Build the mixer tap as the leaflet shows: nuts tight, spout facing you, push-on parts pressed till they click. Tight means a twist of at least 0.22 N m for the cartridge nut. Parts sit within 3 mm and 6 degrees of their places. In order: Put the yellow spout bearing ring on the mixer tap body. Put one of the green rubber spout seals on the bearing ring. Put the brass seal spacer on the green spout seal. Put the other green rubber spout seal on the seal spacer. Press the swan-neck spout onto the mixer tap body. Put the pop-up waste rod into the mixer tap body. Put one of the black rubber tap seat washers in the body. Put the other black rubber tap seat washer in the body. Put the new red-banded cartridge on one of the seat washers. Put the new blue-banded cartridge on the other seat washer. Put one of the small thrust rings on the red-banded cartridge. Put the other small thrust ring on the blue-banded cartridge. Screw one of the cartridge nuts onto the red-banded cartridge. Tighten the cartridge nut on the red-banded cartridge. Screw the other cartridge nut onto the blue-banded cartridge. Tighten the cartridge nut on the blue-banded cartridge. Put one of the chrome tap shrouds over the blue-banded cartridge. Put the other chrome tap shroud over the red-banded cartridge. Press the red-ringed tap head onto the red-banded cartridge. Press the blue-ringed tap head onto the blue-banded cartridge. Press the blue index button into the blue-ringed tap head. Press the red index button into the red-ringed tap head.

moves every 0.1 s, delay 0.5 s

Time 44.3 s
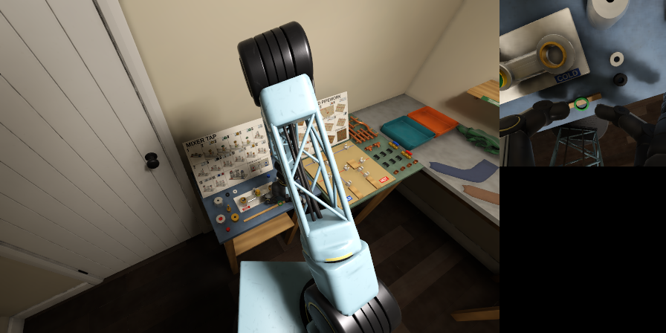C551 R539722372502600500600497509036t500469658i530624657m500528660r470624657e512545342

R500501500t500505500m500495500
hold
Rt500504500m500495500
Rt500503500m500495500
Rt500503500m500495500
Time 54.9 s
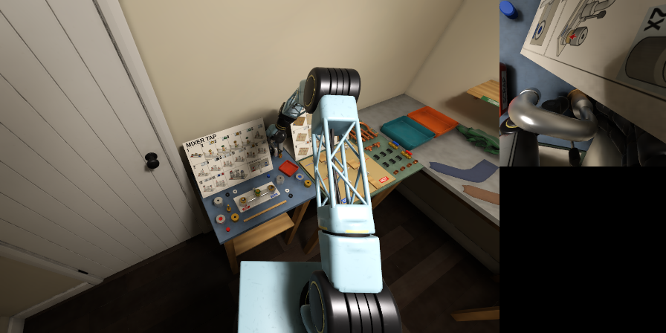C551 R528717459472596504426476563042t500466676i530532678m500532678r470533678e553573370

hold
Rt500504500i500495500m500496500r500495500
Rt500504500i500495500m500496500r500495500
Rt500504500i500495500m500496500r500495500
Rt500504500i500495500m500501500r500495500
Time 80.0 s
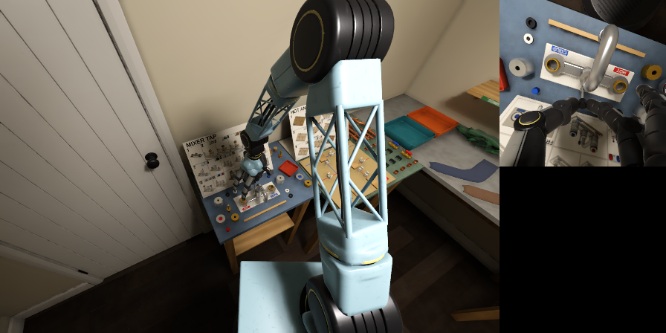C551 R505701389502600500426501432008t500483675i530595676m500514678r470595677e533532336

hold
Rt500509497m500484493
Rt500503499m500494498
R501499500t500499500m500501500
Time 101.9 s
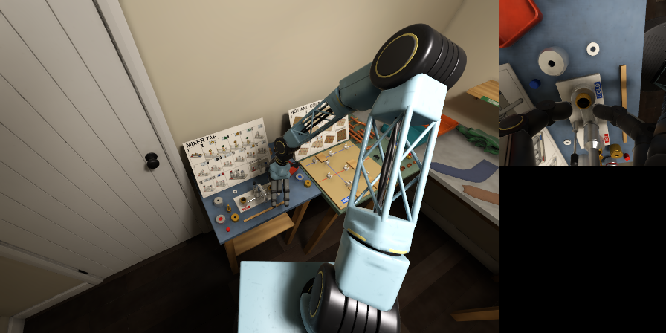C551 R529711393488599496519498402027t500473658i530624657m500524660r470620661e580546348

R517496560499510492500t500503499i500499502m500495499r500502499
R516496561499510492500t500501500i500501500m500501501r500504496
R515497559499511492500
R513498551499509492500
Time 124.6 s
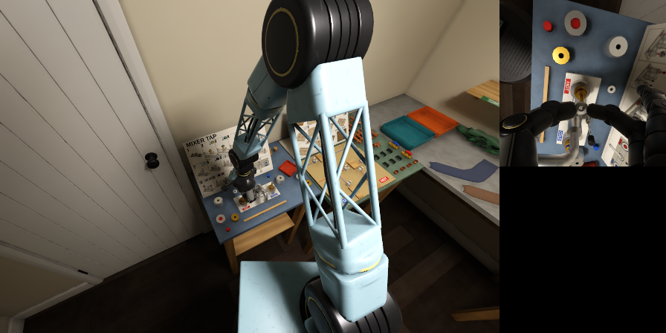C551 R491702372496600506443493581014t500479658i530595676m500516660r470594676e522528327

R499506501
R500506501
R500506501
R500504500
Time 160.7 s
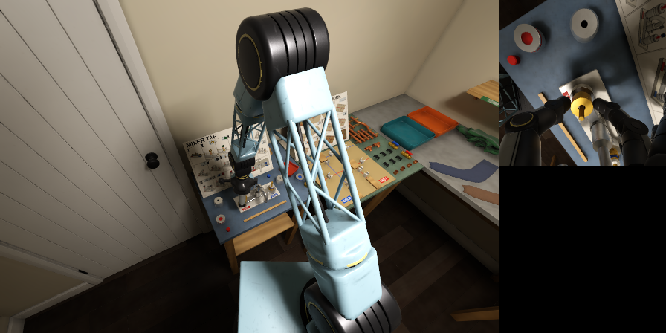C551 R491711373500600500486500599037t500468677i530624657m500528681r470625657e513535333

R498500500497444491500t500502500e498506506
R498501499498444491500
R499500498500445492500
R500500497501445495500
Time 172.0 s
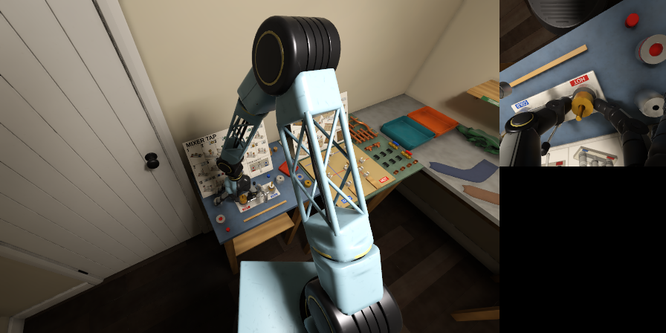C551 R491712372511599498403511520031t500472675i530624657m500527680r470625657e520538339

R499500502501551500500
R499500502500543500500
R500500503500533500500
R500500503501519500500
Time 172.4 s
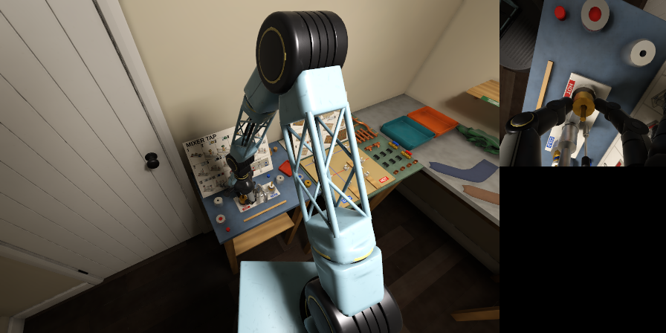C551 R492712372500600499444501583031t500474674i530624657m500528681r470625657e518536336

hold
hold
R501500503500501500500t500498501m500492498
R501500503500503500500t500499500m500497499
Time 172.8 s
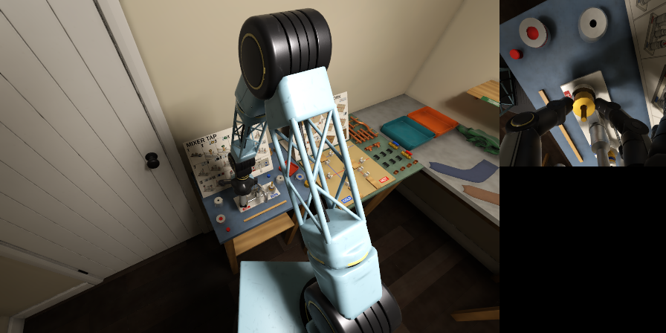C551 R492712372500600500508500600031t500474674i530624657m500528681r470625657e511536332

Rm500501500
R501500501501498500500
R500500501501487500500t500502499m500503500
R500500501500474500500t500501499
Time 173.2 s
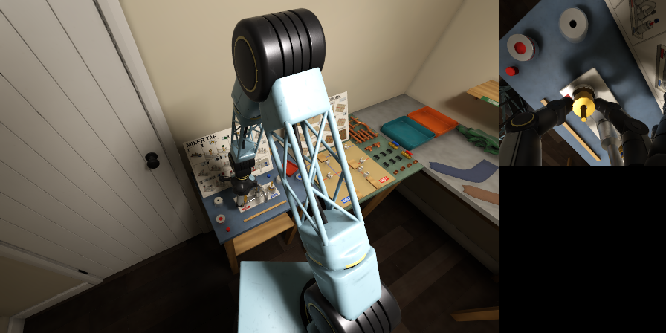C551 R492712372500600500519500598031t500474674i530624657m500528681r470625657e510536332

R501500501500460500500t500499500m500504500
R501500500500451500500t500494500m500506499
R500499500499447499500t500489500m500507498
R499500500498446499500t500490501m500504498
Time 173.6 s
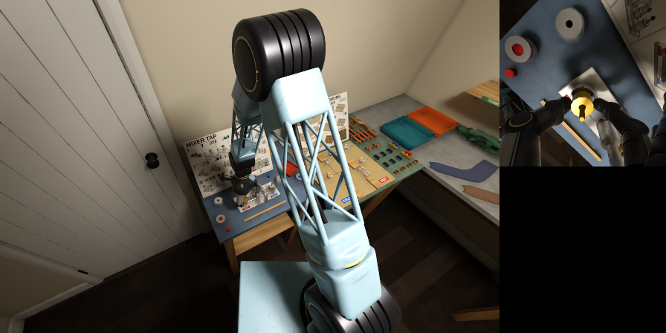C551 R492712372500600501515500599034t500471675i530624657m500529681r470625657e511535332

R499500500496446497500t500495501m500501499
R499500500496447494500t500500501
R498500499497447492500t500502500
R497501498498447491500t500503500
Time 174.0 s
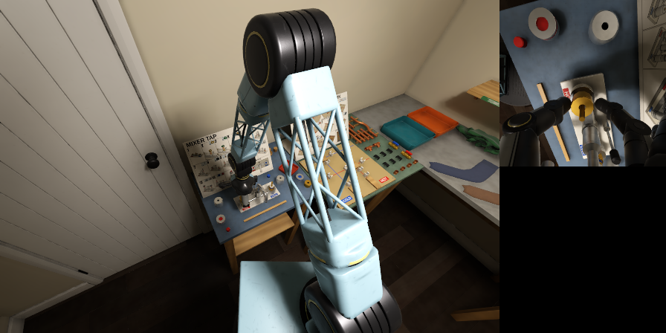C551 R492712372500600500460500592043t500467675i530624657m500533680r470625657e517536335

R499501498499447491500m500499499
R500500498501447493500e491499495
R500499498501447497500
R501499499500449500500
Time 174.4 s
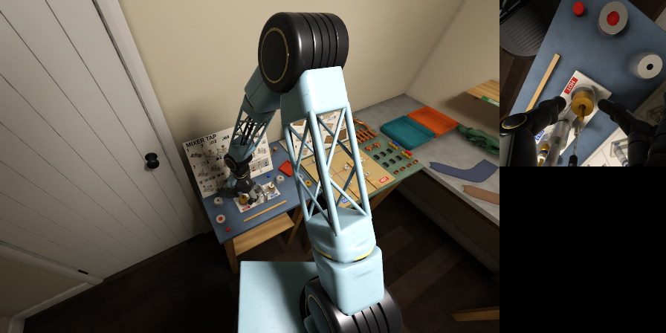C551 R491712372509600498404509527051t500461676i530624657m500536679r470625657e520538339

R502499499499457502500
R502500499498468503500
R502500500498483502500
R501500500499494501500
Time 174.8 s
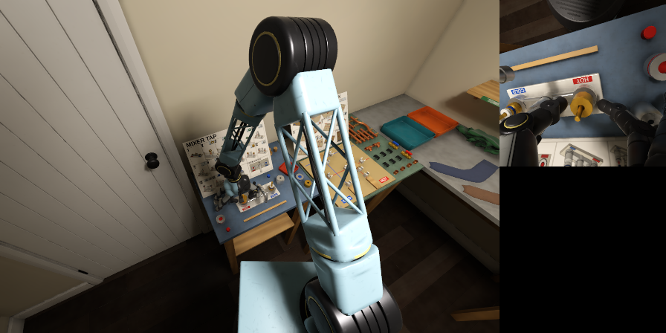C551 R491712371517598507410518461048t500463676i530624657m500534678r470625657e518538338

hold
hold
Rt500508500m500493501
Rm500494501
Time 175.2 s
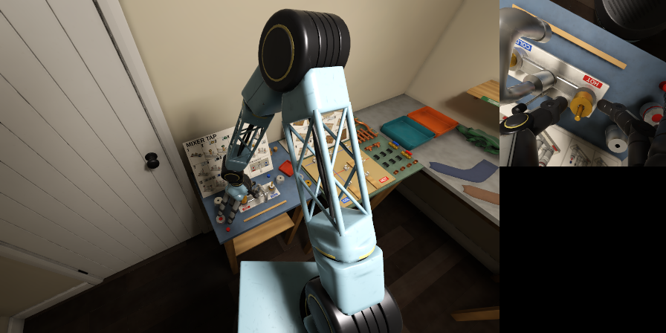C551 R491712371508599512446514417048t500463676i530624657m500534678r470625657e524537339

Rt500507500m500494501
Rm500492500
Rt500505500m500492500
Rt500506499m500491499
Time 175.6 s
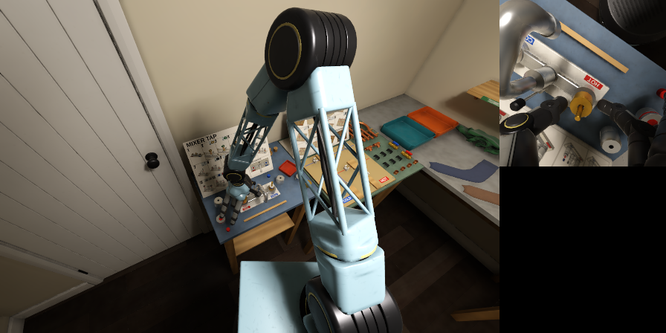C551 R492712371508599512446514417048t500463676i530624657m500534678r470625657e524537339

Rt500508499m500490498
Rt500509498
Rt500510497
Rt500510497
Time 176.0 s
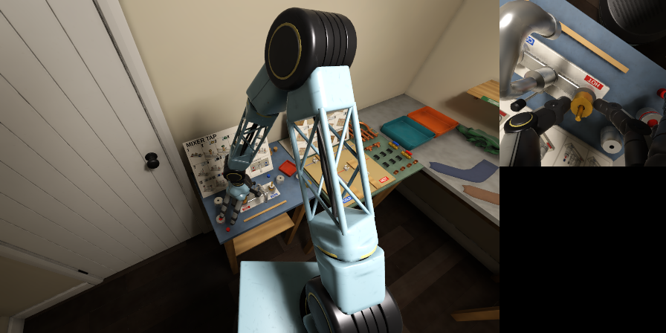C551 R492712371508599512446514417033t500470676i530624657m500526680r470625657e525536339

Rt500511496
R500500500
R500500500501502500500
R499500500502513499500
R498500499502526498500
R498500500502539497500
R498500501502548498500
R498500502500553500500
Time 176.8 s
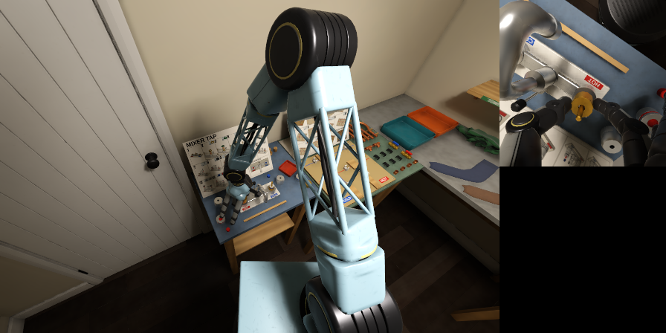C551 R492712371508599512445514418032t500471676i530624657m500527680r470625657e524536339

R499500502499553503500
R500500502500553507500
R501500501502553509500
R502500501503553509500
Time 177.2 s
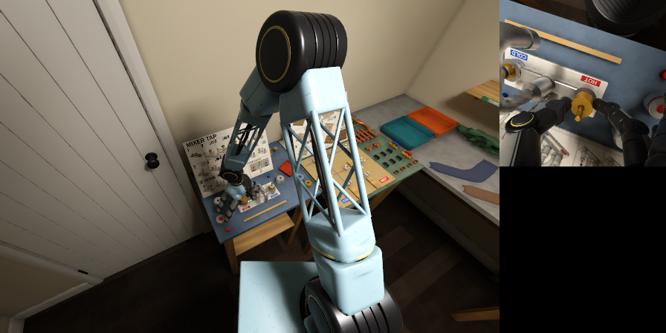C551 R491712371515599509417517447032t500471676i530624657m500526680r470625657e518537338

R502500501504552508500
R501500501504552505500
R501501501503552503500
R500501501501553501500
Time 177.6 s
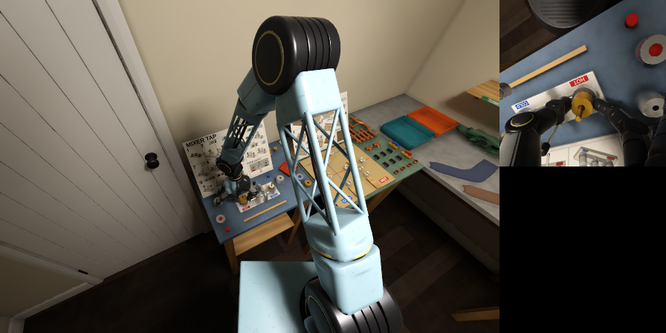C551 R491712372511599498403511521032t500471676i530624657m500526680r470625657e520538339

R500500501500551500500
R500500501500543500500
R500500501501532500500
R501500501501518500500
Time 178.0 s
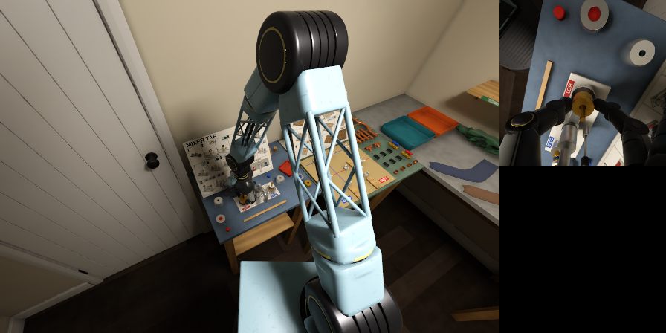C551 R492712372500600500452500588031t500473675i530624657m500527680r470625657e518536336

hold
hold
R501500502500501500500t500499501m500492498
R501500502500502500500m500497499
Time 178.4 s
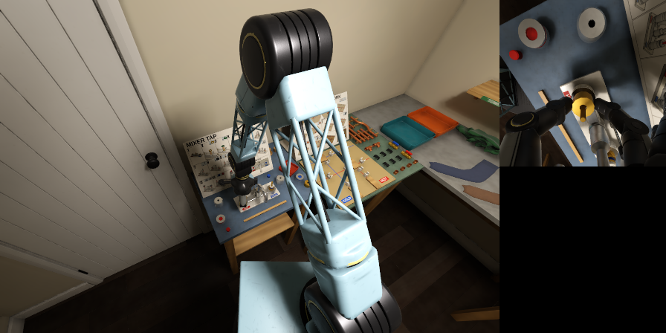C551 R492712372499600500513500599031t500473675i530624657m500527680r470625657e511535332

Rt500500499m500501500
R500500500500497500500t500501499
R500501500500487500500t500501499m500502500
R501501500500474500500m500502500
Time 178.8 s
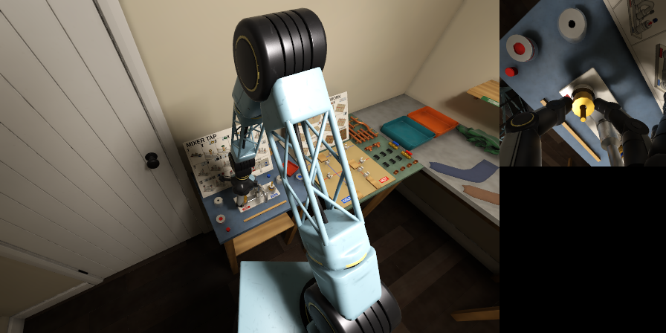C551 R492712372499600500520500598031t500473675i530624657m500527680r470625657e511535332

R500500500500460500500t500498500m500504500
R500499500500451500500t500494500m500507499
R499500500499447499500t500490500m500507499
R500500500498446498500t500492500m500504498
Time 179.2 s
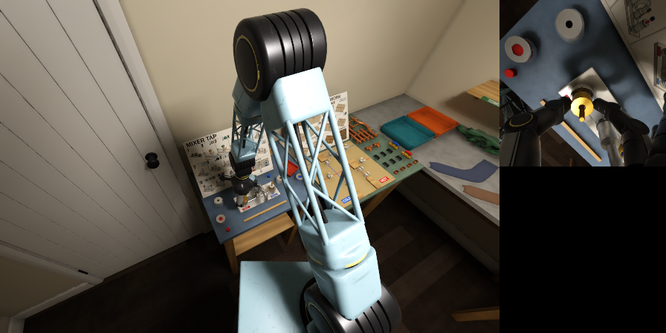C551 R492712373499600500514500599034t500470675i530624657m500528680r470625657e511536332

R499500500497447497500t500497500
R500500499496447494500t500501500m500500499
R499501499496447492500
R497501499497447491500
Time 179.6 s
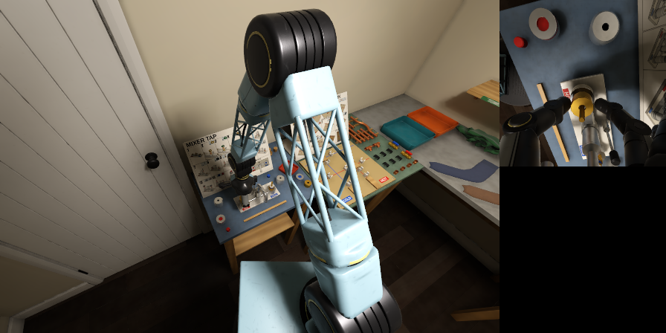C551 R491712372500600500451500587046t500465675i530624657m500534679r470625657e518536336

R498500499500447492500
R499499498501447494500
R500499497501447497500
R501500498500448500500
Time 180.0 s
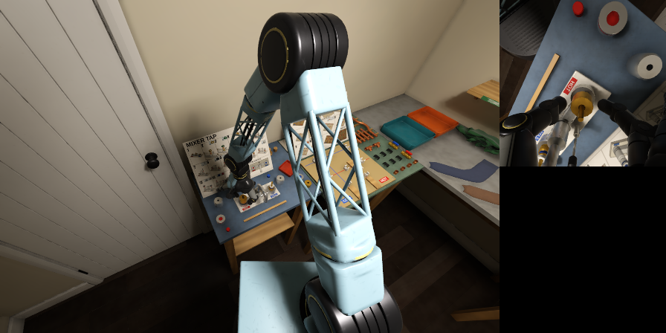C551 R491712372507600498407508536050t500462675i530624657m500535678r470625657e520538339

R502500499498452503500
R502499500496457504500
R503499501495461504500
R503500501495466503500
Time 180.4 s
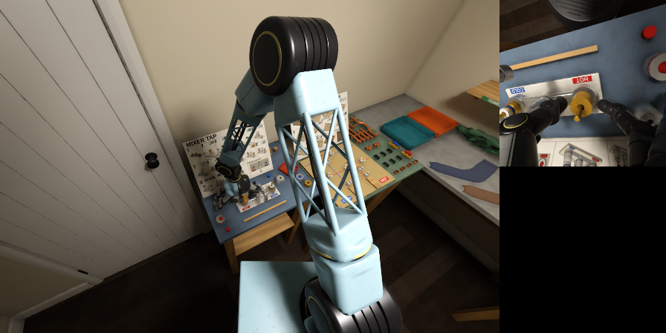C551 R491712372516598506410517461049t500463675i530624657m500535678r470625657e518538338

R501500501496475502500
R500500501497488501500
R500500500499497501500
hold
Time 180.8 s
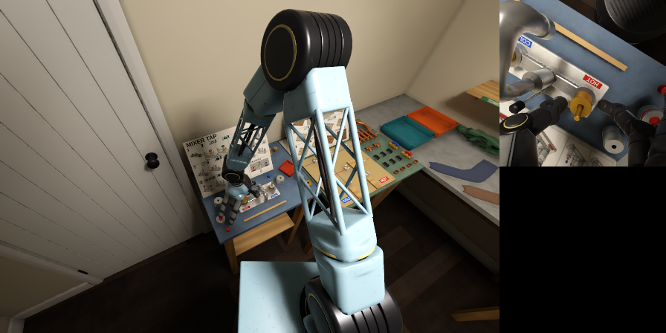C551 R491712371505599510461511409049t500463675i530624657m500535678r470625657e529537341

hold
Rt500509501m500495502
Rt500509500m500494501
Rt500507500m500493500
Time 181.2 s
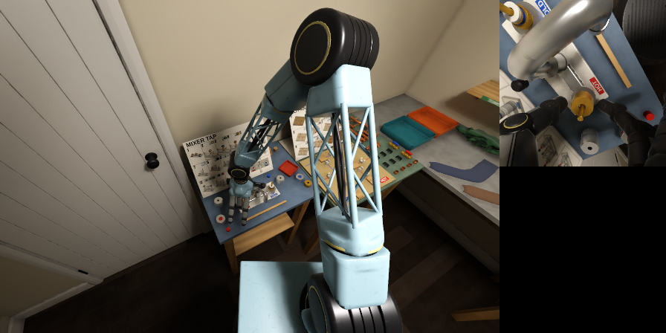C551 R492712372501600507483507402049t500463675i530624657m500535678r470625657e538539345

Rm500491499
Rt500503500m500491499
Rt500504500m500492499
Rt500505500m500491499
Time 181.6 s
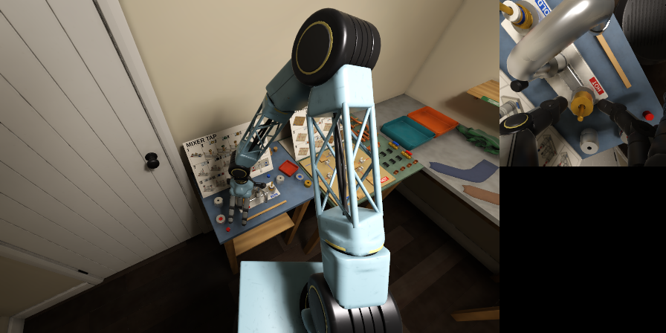C551 R492712372501600507482507402043t500466676i530624657m500533679r470625657e538539345

Rt500506499
R500500500t500507498
R500500500m500491498
Rt500508497
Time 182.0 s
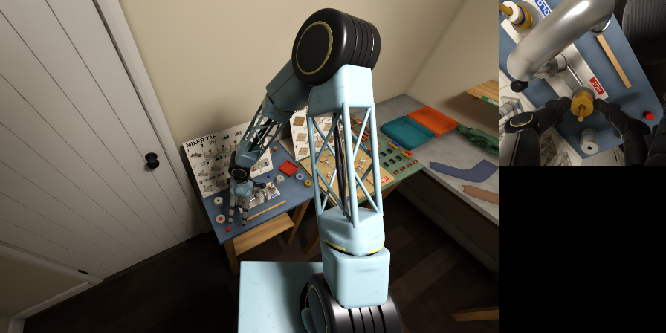C551 R492712372501600507482507402032t500470677i530624657m500526680r470625657e538539345

Rt500508496
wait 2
R500500500502512499500
R499500499505526498500
R498500499506535497500e458493483
R498500500506539496500
R499500501505541496500t500501501
R499500501504540496500t500502502
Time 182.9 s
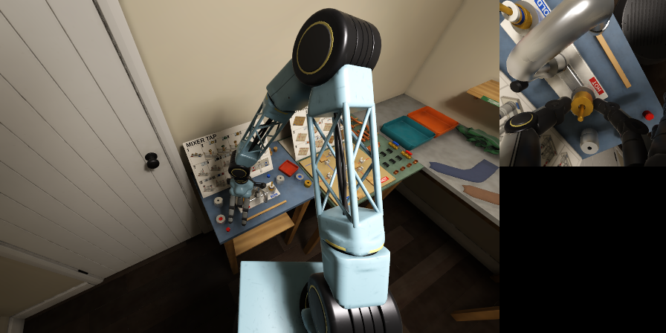C551 R492712371502600507476507403031t500471675i530624657m500526680r470625657e536539344

R499500501502535497500t500503502
R500500501501526499500t500506501
R501500501500518500500t500508499
R501500501500515500500t500510496
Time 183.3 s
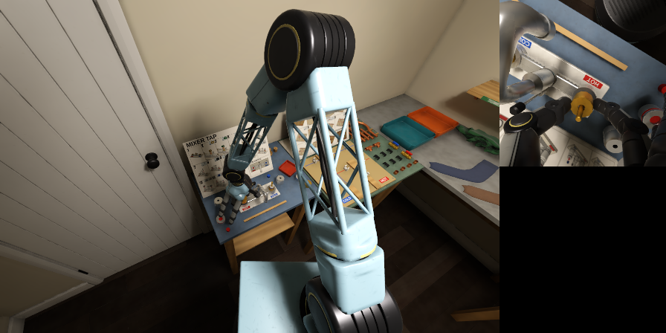C551 R491712372512599511425516436033t500469676i530624657m500525680r470625657e521537339

R501501501500515500500
R500500500500515501500
R500500500500514501500
R500500500499514501500t500501499
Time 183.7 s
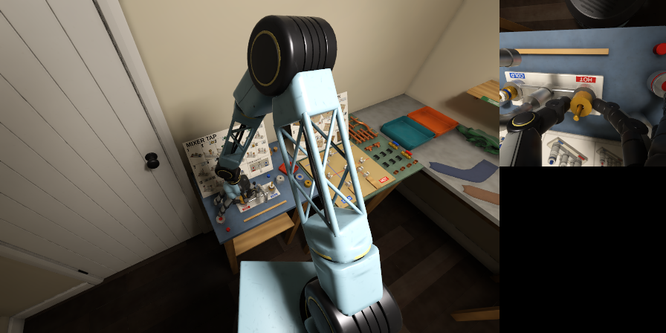C551 R491712372517598507409518464032t500470678i530624657m500525680r470625657e517538338

R500500500499515502500t500501498
R500500500500515502500t500503497
R501500500500515502500t500506497
R501500501500515502500t500508497
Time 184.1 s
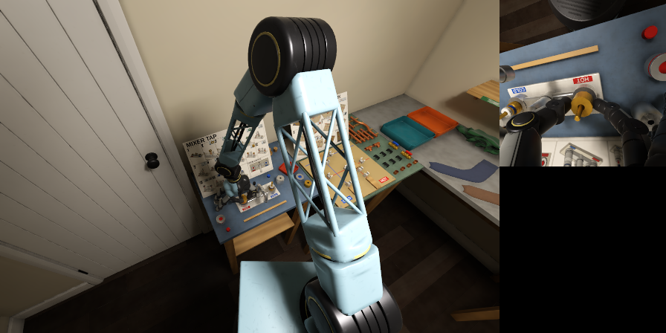C551 R491712372516599503403517484032t500471677i530624657m500526680r470625657e517539339

R501500501500515503500t500510497
R501500501501515503500
R501500501501515503500
R501500500501515502500
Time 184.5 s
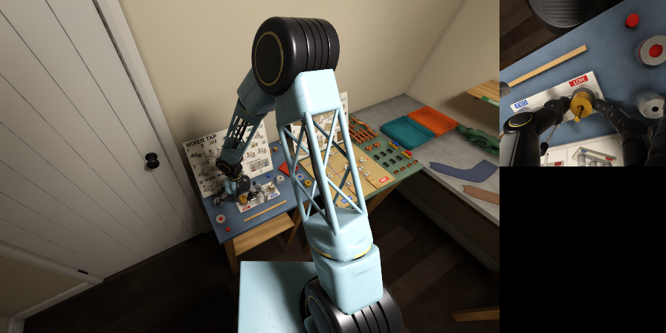C551 R491712372514599499401514505033t500469675i530624657m500525680r470625657e519539340

R501500500501513502500
hold
hold
hold
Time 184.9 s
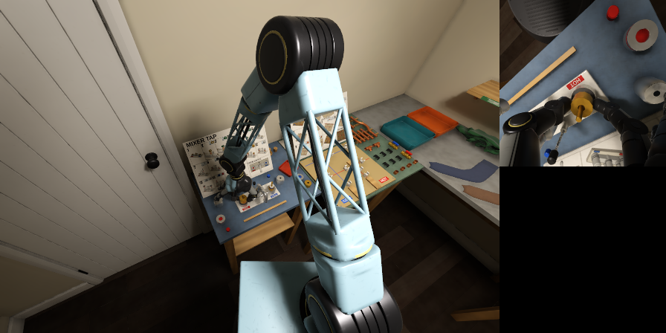C551 R491712372509600497405509529032t500470675i530624657m500526680r470625657e521539340

hold
hold
hold
R500501500
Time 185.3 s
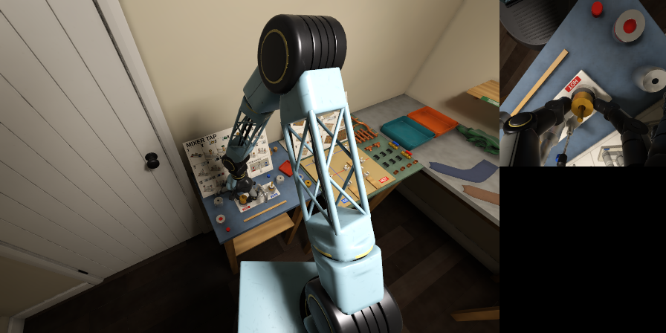C551 R491712372507600497407508537032t500471675i530624657m500526680r470625657e521538340

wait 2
R500500500500507501500t500498501m500493498
R501500500501513502500t500505499i500497503m500482493r500497503
R501501500501515502500t500514496i500493506m500470488r500493506
R501500500501515502500t500521493i500493506m500463483r500493506
R502499501501515502500i500492506m500464484r500492506
R502499501502516502500i500492506m500465484r500492506
R502500501502516502500i500492506r500492506
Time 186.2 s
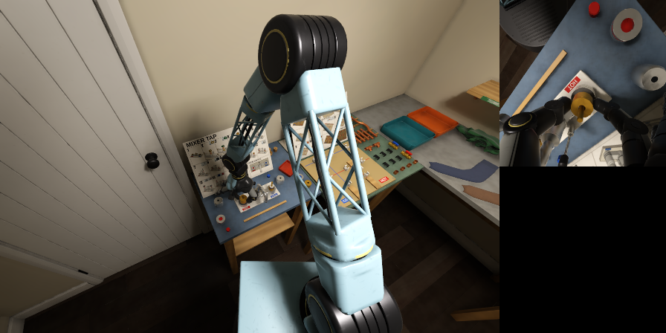C551 R491712372505600497411506545032t500469675i530624657m500525680r470624657e521538339

R502500501502516501500i500492505r500492505
R503500501501515501500i500492505r500492505
R503500501501515501500i500492505r500493504
R503499501501516501500i500492505r500492504
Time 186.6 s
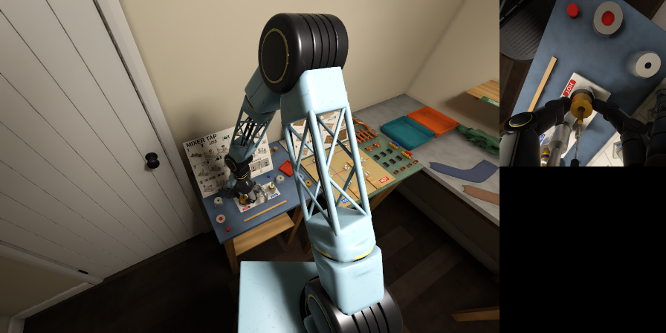C551 R491712372502600498422503563030t500471675i530614665m500524679r470615665e521537339

R503499500501516500500
R502499499500516500500i500497501r500494503
R502499499500516500500r500494502
R501499499500516500500
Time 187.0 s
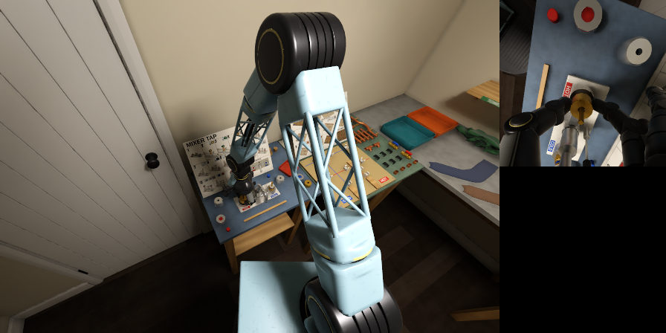C551 R491712372500600499437500577030t500471675i530605672m500524679r470605671e520537337

R500499499500516500500i500497501
R500500499500516499500
R501500499500515499500
R500500499500510500500
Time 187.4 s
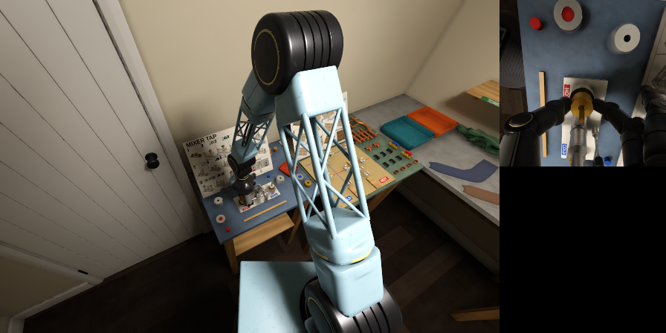C551 R492712372499600500455500589029t500471675i530599675m500524679r470597675e518536336

R501500499500505500500
hold
hold
R501499499t500510497m500482494
